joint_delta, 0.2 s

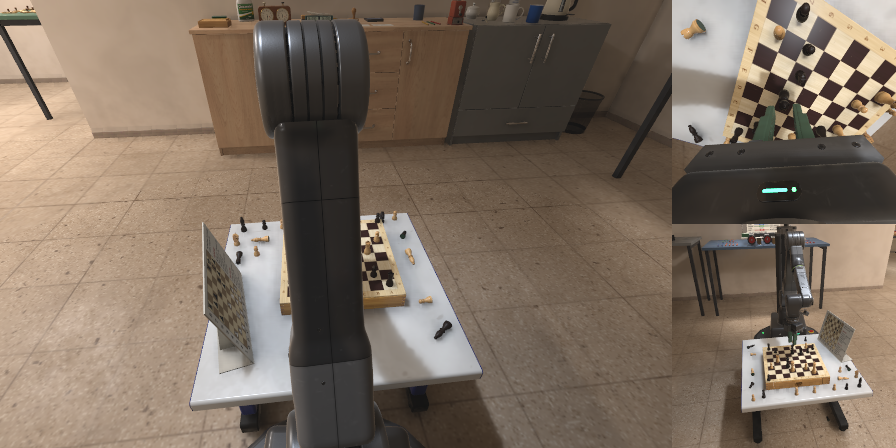R joints -8 32 91 0 56 63, 525 0 526, 0 0 -100, 81 58 0, 25. Torso joints 20. Base. Camera -83 1 1075, 79 1 -61, 1 -100 0

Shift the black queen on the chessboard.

R500521511500469500500 B500500500
